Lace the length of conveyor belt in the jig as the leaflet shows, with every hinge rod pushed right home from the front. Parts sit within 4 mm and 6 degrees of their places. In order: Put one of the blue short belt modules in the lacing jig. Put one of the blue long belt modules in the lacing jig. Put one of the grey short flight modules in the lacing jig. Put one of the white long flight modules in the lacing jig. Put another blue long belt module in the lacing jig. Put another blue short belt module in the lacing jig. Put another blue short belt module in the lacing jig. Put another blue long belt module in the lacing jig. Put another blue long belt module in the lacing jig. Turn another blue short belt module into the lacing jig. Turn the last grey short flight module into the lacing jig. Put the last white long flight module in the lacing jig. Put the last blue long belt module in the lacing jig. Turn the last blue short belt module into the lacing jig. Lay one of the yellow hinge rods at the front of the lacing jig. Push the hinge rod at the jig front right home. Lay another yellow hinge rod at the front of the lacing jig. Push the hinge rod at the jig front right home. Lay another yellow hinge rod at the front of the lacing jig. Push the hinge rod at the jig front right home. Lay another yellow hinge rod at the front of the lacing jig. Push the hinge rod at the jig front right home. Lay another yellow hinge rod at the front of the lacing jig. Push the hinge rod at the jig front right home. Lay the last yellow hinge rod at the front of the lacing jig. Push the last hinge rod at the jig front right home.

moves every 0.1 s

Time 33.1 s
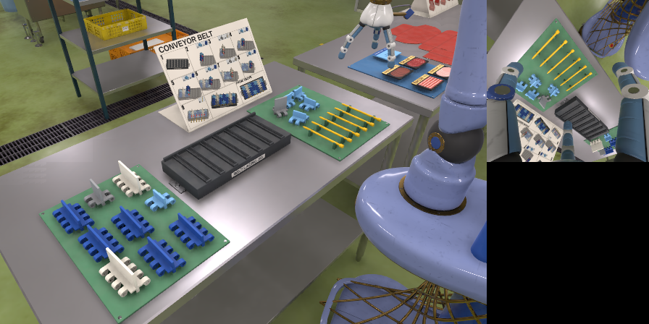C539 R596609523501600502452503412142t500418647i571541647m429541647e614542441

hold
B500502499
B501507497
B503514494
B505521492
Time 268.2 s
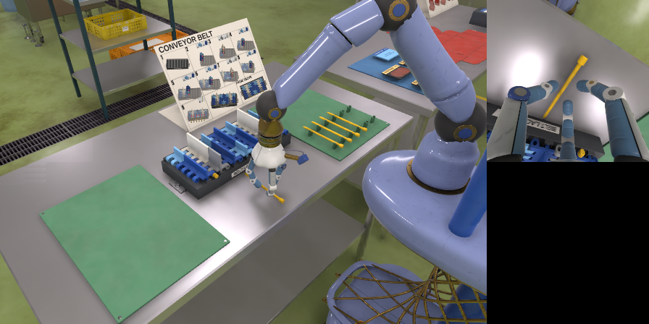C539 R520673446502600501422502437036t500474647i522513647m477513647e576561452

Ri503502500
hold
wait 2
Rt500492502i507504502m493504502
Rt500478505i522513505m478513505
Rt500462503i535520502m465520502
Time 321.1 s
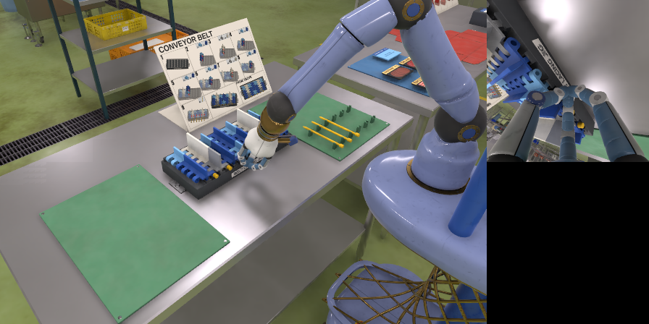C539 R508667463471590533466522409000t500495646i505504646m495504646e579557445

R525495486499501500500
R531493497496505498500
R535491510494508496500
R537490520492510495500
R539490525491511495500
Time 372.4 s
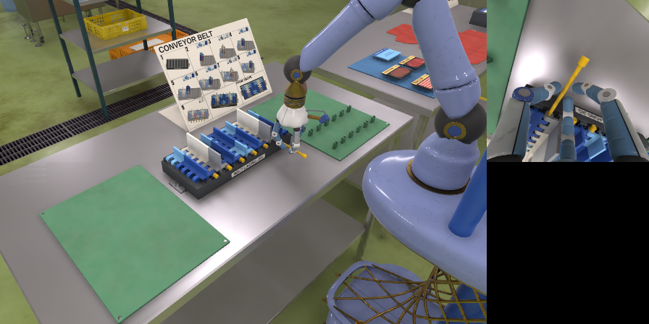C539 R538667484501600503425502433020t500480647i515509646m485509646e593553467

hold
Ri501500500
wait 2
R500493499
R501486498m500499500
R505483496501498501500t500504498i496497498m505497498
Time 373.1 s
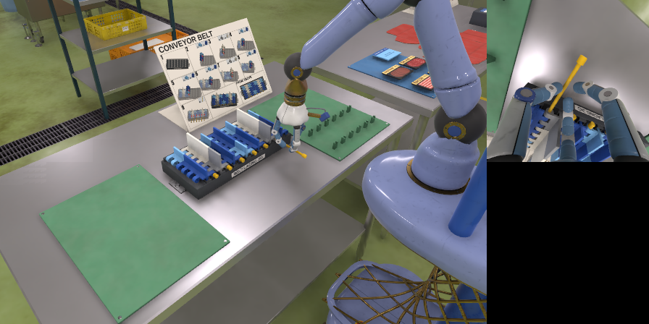C539 R539664484501600503425502433020t500482647i516509646m485509647e594552466

R509484492503496501500t500502500i498499500m502499500
R513490488505491502500t500504500i497498500m504498500
R516496485506487503500t500503501i498499501
R518499484506485503500t500504500i497498500m504498500
R518500484507485503500t500505500i496498500m504498500
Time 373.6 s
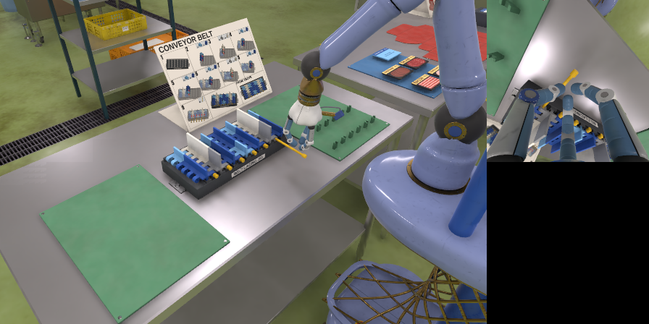C539 R545660479495599510436505423011t500486647i513507646m489507646e604546458

R519500484507485503500t500505500i496498500m504498500
R518501485507485503500t500505500i496498500m504497500
R516506487507485503500t500505500i496498500m504497500
R513512489506486503500t500504500i496498500m504497500
R508517494504490502500t500502499m502498499
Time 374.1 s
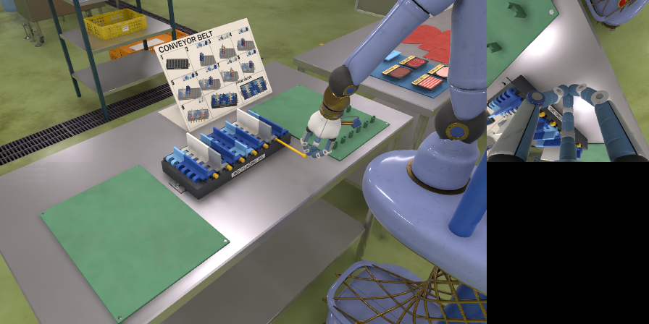C539 R553662471483596521462514408000t500493647i508505647m493504648e611543450

R502518498503494501500t500508496i491495495m510494494
R498514501t500516491i482489487m519489486
R497508503t500523486i474485479m527484478
R498502503500500501500t500523485i473484477m528483476
hold
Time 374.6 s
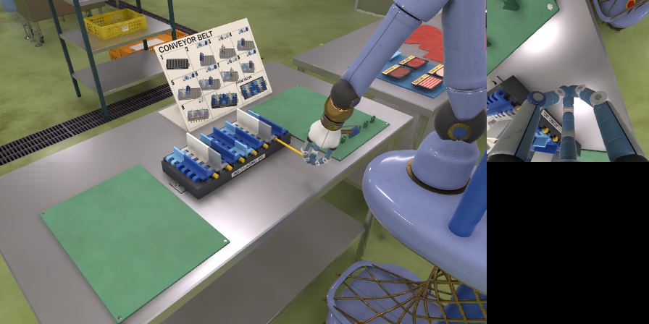C539 R553668472481596523467515407000t500495646i506504646m495504647e606544452

hold
hold
R499500501
R498500502
R497500504
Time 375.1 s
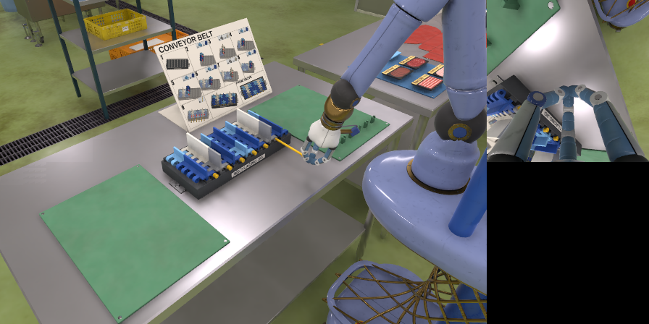C539 R553668472481595523467515407000t500495646i506504646m495504647e606544452

R497499504
R496499504
R496499504
R496499504
R496499504
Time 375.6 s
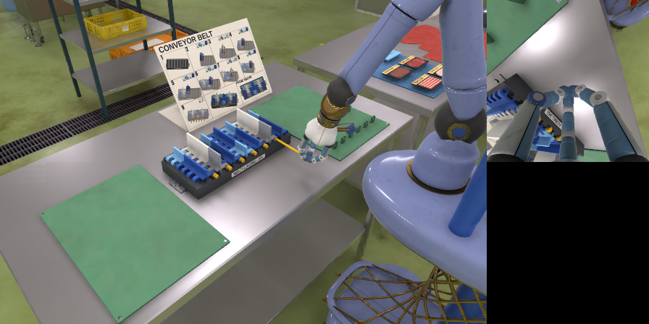C539 R550668474481595523467515407000t500495646i506504646m495504647e605545453

R496500504
R496500504501500501500
R496499503
R497499503501500501500
R497499504501500501500
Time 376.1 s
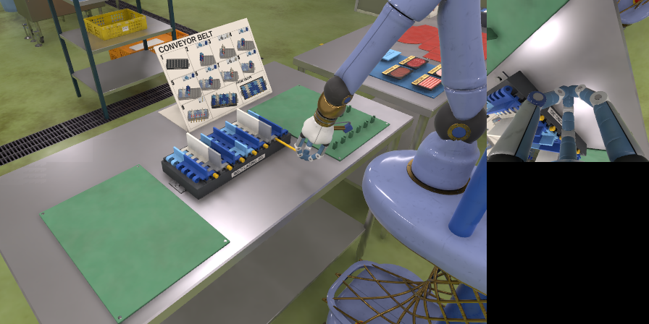C539 R548668476480595524467516407000t500495646i506504646m495504647e603545454

R496499504501500501500
R496499504501500501500
R497499504
R497499504501500501500
R496499504
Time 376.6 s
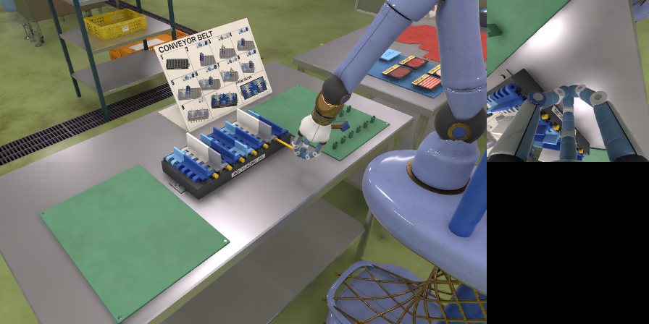C539 R546668478478594525467517407000t500495646i506504646m495504647e603546454

R496499503501500501500
R496499504501500501500
R497499504501500501500
R497500504501500501500
R496500504
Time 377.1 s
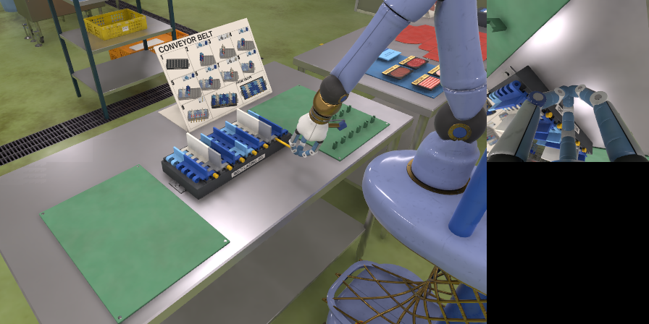C539 R544667480477593527466518408000t500495646i506504646m495504647e602546454

R496499504501500501500
R497499504
R497499503501500501500
R496500504
R496500504501500501500
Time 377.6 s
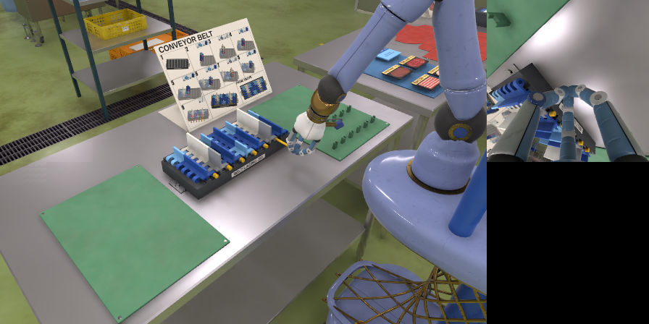C539 R542667482475593528466519408000t500495646i506504646m495504647e600546454

R496500504501500501500
R496500504
R497500504501500501500
R497499504
R497499503501500501500
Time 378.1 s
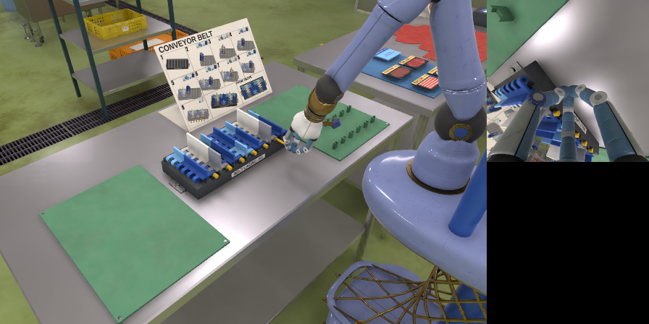C539 R540667484474592529466520408000t500495646i506504646m495504647e599547455

R496500504
R496500504501500501500
R496499504
R497499503501500501500
R497500504502500501500
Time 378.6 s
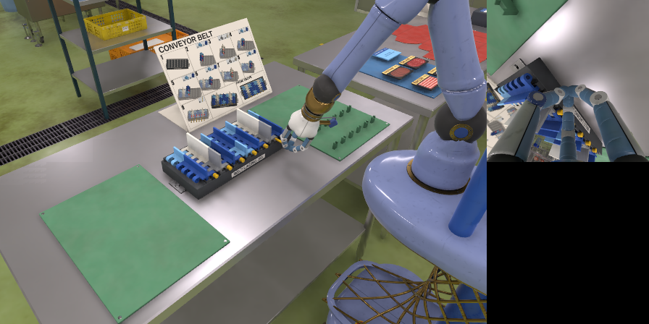C539 R538667486473591531466521408000t500495646i506504646m495504647e598547455

R496500504
R496499504
R497500504501500501500
R497500504
R496500503
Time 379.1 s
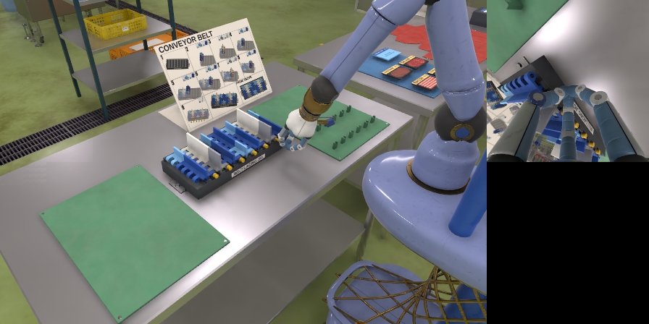C539 R536667488471590533465522409000t500495646i506504646m495504647e596548454

R496500504
R496500504
R497499504
R497499504
R496499504
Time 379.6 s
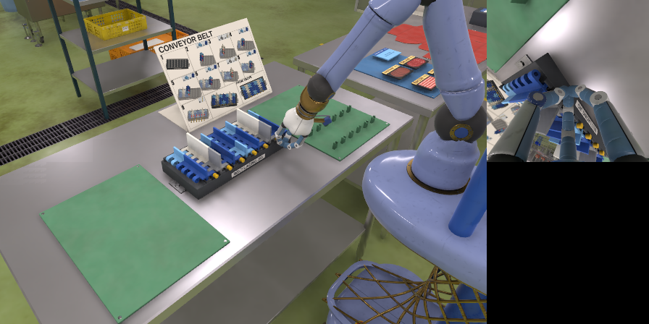C539 R535667490471590533465522409000t500495646i506504646m495504647e595549456

R496500504
R496500505
R496500504
R496500504
R497500504
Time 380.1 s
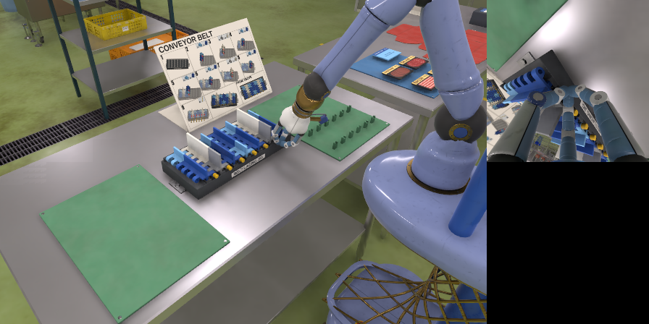C539 R532667493472590533465522409000t500495646i506504646m495504647e594550458

R498499503t500520487i476486481m525484480
Rt500520486i475485479m526483478
Rt500521486i473484478m527483477
hold
R499500501
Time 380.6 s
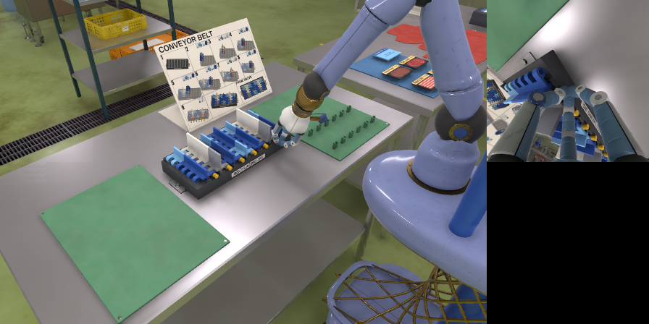C539 R532667493472590533465522409000t500496646i506504646m495505647e594550458

R502499497
R507498492
R513496487t500519488i476485481m525484480
R516495483498501499500
R518490481495503496500t500514491i482489486m519488485
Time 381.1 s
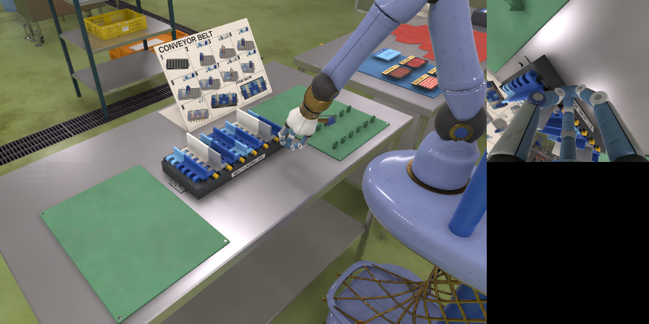C539 R538665487473591531465521409000t500495646i506504646m495504647e598547455

R520484481492505493500t500504497i493495495m507494495
R518477484489505491500t500492500i506502500m494502500
R514470488488505490500t500497500i502501500m497501500
R509464492487505490500t500493500i505504500m494503500
R505462494488505491500t500497500i503502500m497502500
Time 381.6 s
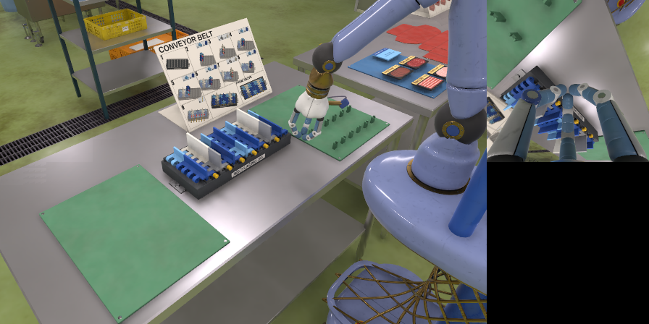C539 R546650480490598515458510410008t500488646i510506646m490506646e611543454

R503464496488505491500t500492500i507504500m493504500
R503468497490504492500t500498500i503501500m497502500
R503473498493503494500t500493500i506503500m494504500
R503478499495502497500t500497500i503502500m497502500
R502483499t500492500i507504500m493504500
